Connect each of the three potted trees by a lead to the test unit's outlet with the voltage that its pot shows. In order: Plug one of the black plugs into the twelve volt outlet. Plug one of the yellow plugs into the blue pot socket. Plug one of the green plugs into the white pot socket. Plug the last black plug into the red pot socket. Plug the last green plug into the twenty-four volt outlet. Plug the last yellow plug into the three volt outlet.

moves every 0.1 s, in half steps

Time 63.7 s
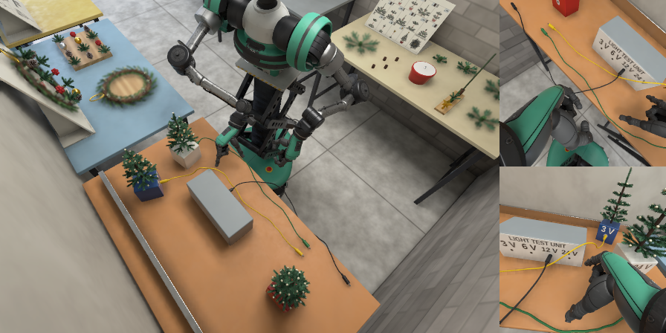C559 R482731399515587454410492457071t515488623i515604624m507543574r490540566l478539559e434679485 L526720400435568533487447584015t517474607i517432608m507456575r490460566l479460559e615698461

B507540502
B507545502
B508549502
B509553503
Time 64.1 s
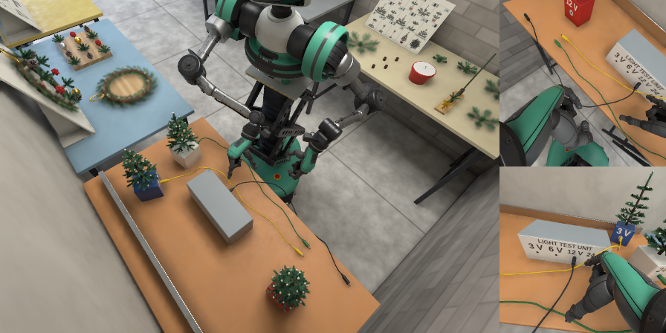C559 R495731385515587454410492456071t515488623i515604624m507543574r490540566l478539559e447679470 L539720386434568532487447584015t517474607i517432608m507456575r490460566l479460559e628698447

B509556503
B509558503
B510560503
B510562503
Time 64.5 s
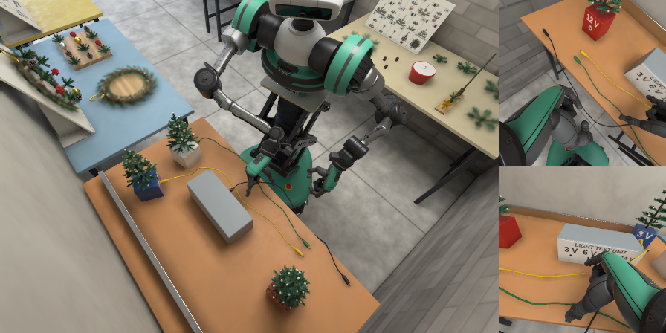C559 R515731364516587454411492455071t515488623i515604624m507543574r490540566l478539559e465679450 L559720365434568532486447584015t517474607i517432608m507456575r490460566l479460559e646698429

B510563503
B510564503
B510564503
B510563503
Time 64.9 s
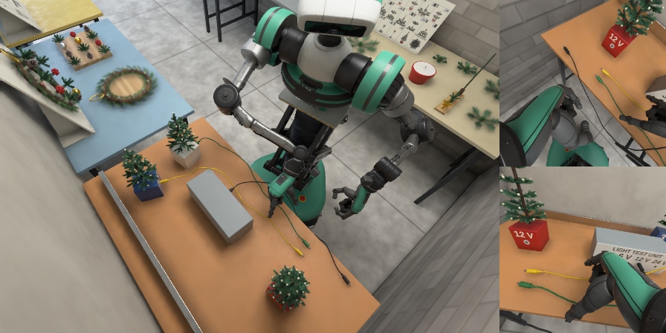C559 R533731345516587454411492455071t515488623i515604624m507543574r490540566l478539559e484679429 L577720347434568531485447584015t517474607i517432608m507456575r490460566l479460559e666698409

B510562503
B510560502
B510557502
B509555503
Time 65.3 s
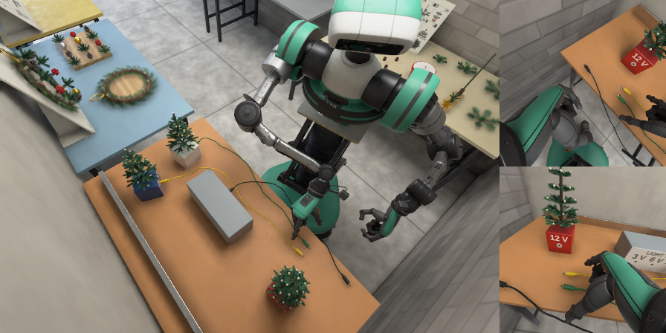C559 R555731323516588454412492454071t515488623i515604624m507543574r490540566l478539559e503679408 L599720325433568531484447583015t517474607i517432608m507456575r490460566l479460559e685698390

B508552503
B508548502
B507543502
B506539502
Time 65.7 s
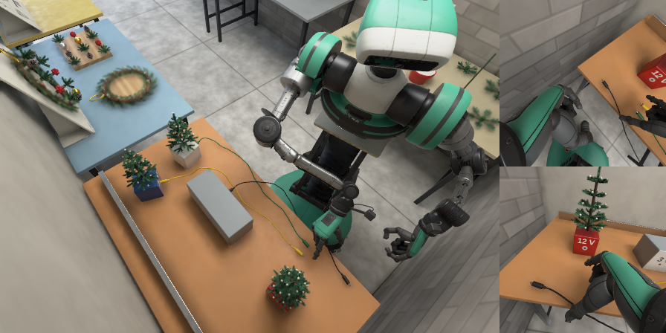C559 R571731307516588455412492453071t515488623i515604624m507543574r490540566l478539559e518678392 L615720309433568530484447583015t517474607i517432608m507456575r490460566l479460559e700698376

B506534502
B505529501
B504524501
B503518501
